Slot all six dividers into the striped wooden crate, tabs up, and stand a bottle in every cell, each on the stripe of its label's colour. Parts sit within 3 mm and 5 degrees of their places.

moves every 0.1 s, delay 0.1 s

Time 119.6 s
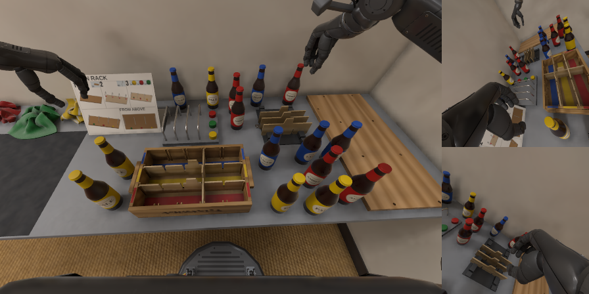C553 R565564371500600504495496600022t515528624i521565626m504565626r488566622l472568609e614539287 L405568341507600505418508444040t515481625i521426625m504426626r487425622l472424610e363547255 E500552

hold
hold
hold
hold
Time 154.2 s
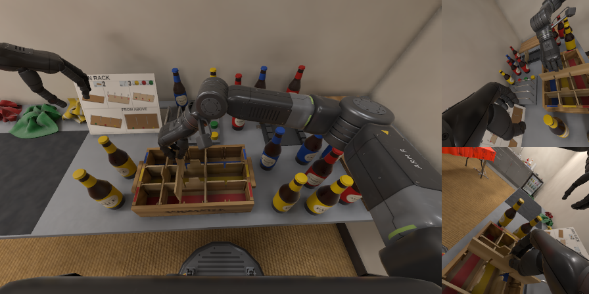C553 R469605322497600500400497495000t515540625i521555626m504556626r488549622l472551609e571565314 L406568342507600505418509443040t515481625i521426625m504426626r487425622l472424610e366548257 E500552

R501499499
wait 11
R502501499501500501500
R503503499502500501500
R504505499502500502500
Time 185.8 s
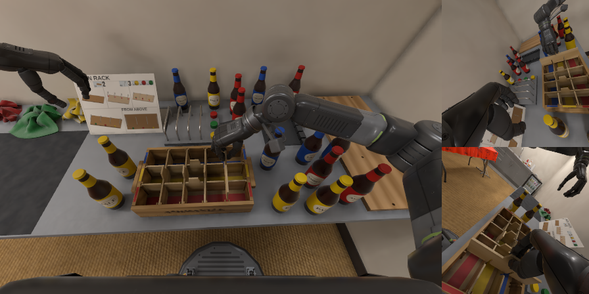C553 R504609324495600502400495495000t516538624i522553626m505554625r488549622l473551609e603568299 L406568342507600505418509443040t515481625i521426625m504426626r487425622l472424610e366548257 E500552

R502502499i499491496m500497499e502499500
R502503499500500501500
R502503499
R501503498
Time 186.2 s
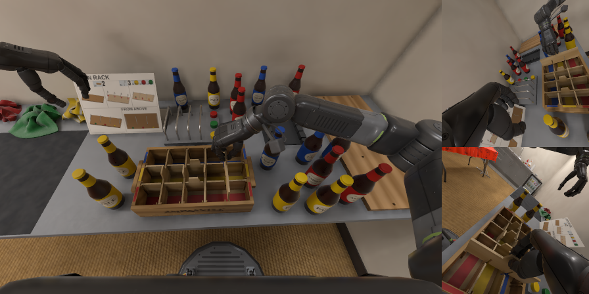C553 R504609324494600502400494495000t515538624i522553625m505554625r488549622l473551609e603568299 L406568341507600505418509443040t515481625i521426625m504426626r487425622l472424610e366548257 E500552

R501503498
R501503498
R501503498
R501504497
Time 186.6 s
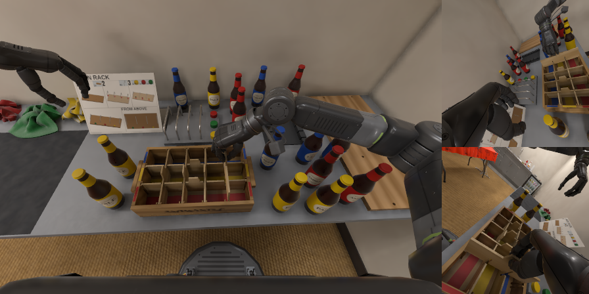C553 R504610324494600502400494495000t515538624i522553625m505554625r488549622l473551609e603569299 L406568342507600505418509443040t515481625i521426625m504426626r487425622l472424610e366548257 E500552

R502504497
R502504497
Rt503511497m500496498
hold
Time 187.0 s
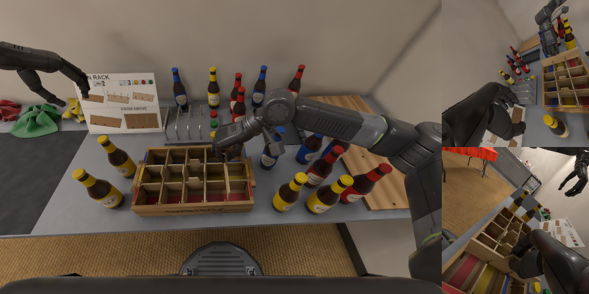C553 R504611323494600502400494495000t515538624i522553625m505554625r488549622l473551609e604569299 L406568342507600505418509443040t515481625i521426625m504426626r487425622l472424610e366548257 E500552

hold
hold
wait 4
R501500499
hold
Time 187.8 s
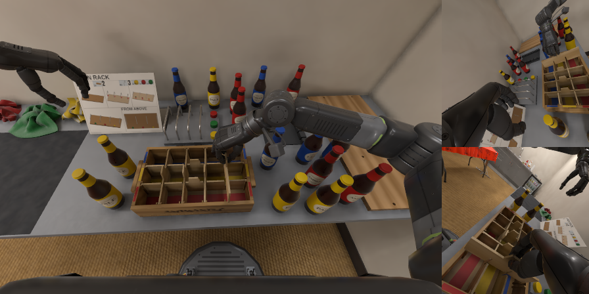C553 R504611323494600502400494495001t515538625i522553625m504554625r488549622l473551609e604569298 L406568342507600505418509443040t515481625i521426625m504426626r487425622l472424610e366548257 E500552

R501501500
R501502500499500500500t503513496
R501503500
R501502499
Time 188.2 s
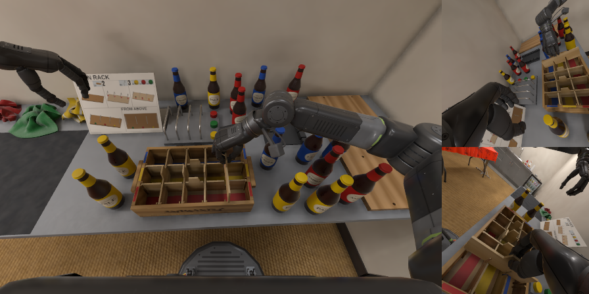C553 R504612323494600502400494495001t516538625i522553625m504554625r488549622l473551609e603570298 L406568342507600505418509443040t515481625i521426625m504426626r487425622l472424610e366548257 E500552

R501502500
R501502500
R501503500499500500500
R501503500
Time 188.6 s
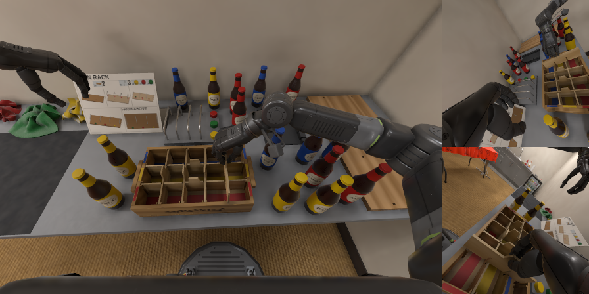C553 R504614323494600501400494495001t516538625i522553625m504554625r488549622l473551609e603570298 L406568342507600505418509443040t515481625i521426625m504426626r487425622l472424610e366548257 E500552

R501503500499499500500
R501502500499499500500
R501501500499500500500
R501501500
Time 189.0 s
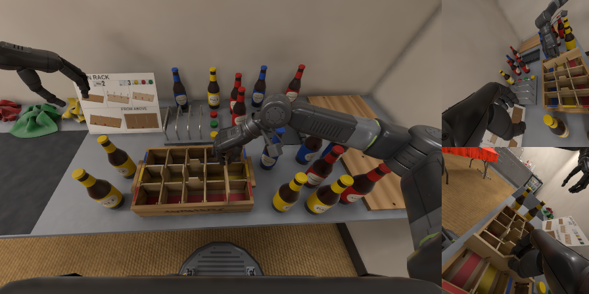C553 R504615323494600499400494494001t516538625i522553625m504554625r488549622l473551609e603571299 L406568341507600505418509443040t515481625i521426625m504426626r487425622l472424610e366548257 E500552

hold
hold
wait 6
R501498499t501513495i498492497
R500497499501500499500
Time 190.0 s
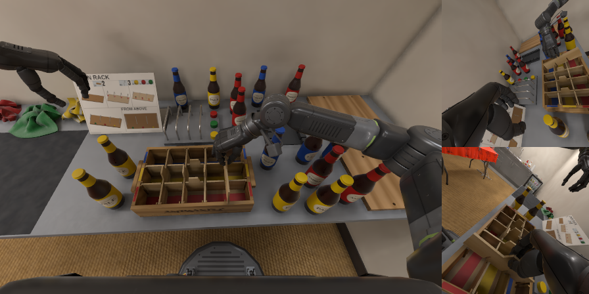C553 R504615324494600499400494495001t516538625i522553625m504554625r488549622l473551609e603571299 L406568341507600505418509443040t515481625i521426625m504426626r487425622l472424610e366548257 E500552

R500496499
R500495499502501499500
R501495500503501500500
R501494501503500500500
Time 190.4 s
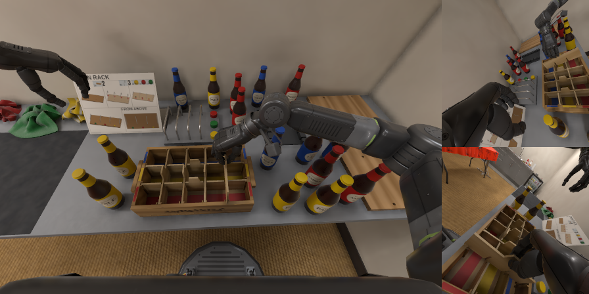C553 R504614324495600500400495495001t516538624i520553625m504554625r488549622l473551609e602570299 L406568341507600505418509443040t515481625i521426625m504426626r487425622l472424610e366548257 E500552

R501494501504500500500
R500495501504500500500
R501496501504500500500
R501496501503500501500
